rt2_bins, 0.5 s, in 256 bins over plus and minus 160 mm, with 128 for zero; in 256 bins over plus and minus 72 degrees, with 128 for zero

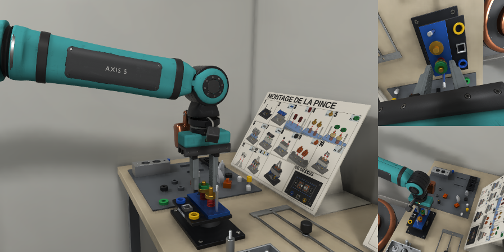R 605 -100 97, 0 0 -100, -99 17 0, 34. Camera 221 -653 364, 52 83 -19, 85 -53 -1

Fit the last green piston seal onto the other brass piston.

0 119 153 166 128 128 128 176
